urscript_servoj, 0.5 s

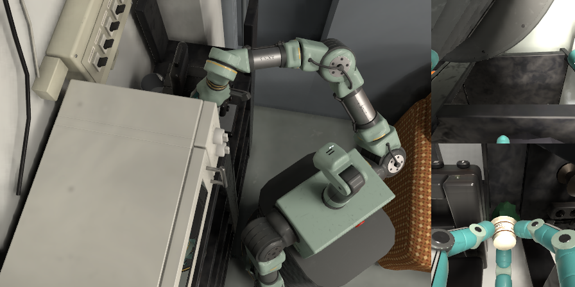R joints 139 -4 -106 67 -68 96 112, 446 136 1393, 12 21 -97, -27 95 18, 23, tips 0 -19 147, 18 12 147, -16 10 146. L joints -22 7 -11 48 4 -22 2, 49 243 468, 12 1 -99, -94 32 -11, 142, tips 0 82 147, 71 -41 147, -71 -41 147. Torso joints 490. Camera -36 332 2484, 32 -13 -94, -55 -83 -7
servoj([2.4195, -0.0757, -1.8587, 1.1710, -1.1914, 1.6691, 1.9498]) # right
rq_move(213) # right
set_thumb([0.000, -0.019, 0.147]) # right
set_index([0.018, 0.012, 0.147]) # right
set_middle([-0.016, 0.010, 0.146]) # right
servoj([-0.3886, 0.1137, -0.1964, 0.8429, 0.0612, -0.3765, 0.0270]) # left
rq_move(0) # left
set_thumb([0.000, 0.082, 0.147]) # left
set_index([0.071, -0.041, 0.147]) # left
set_middle([-0.071, -0.041, 0.147]) # left
set_torso([0.490])

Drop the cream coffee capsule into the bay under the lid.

servoj([2.3952, -0.0686, -1.9255, 1.0458, -1.2259, 1.7849, 1.7632]) # right
rq_move(240) # right
set_thumb([0.000, -0.015, 0.145]) # right
set_index([0.012, 0.007, 0.144]) # right
set_middle([-0.012, 0.008, 0.144]) # right
